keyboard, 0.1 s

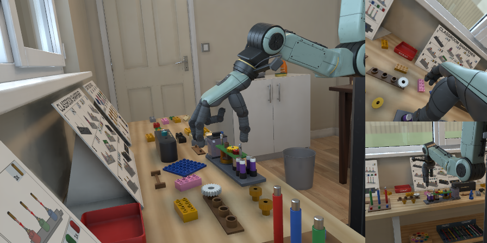R 81 199 687, -1 100 0, -100 -1 -4, 87, tips 20 3 149, 30 111 150, 8 108 150, -13 49 80. Base. Camera 325, -2 21 98, 100 9 0

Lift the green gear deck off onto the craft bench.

> d5 r1 w12 q2 x15 thumb 0 3 0 index 0 -4 0 middle 0 -4 0
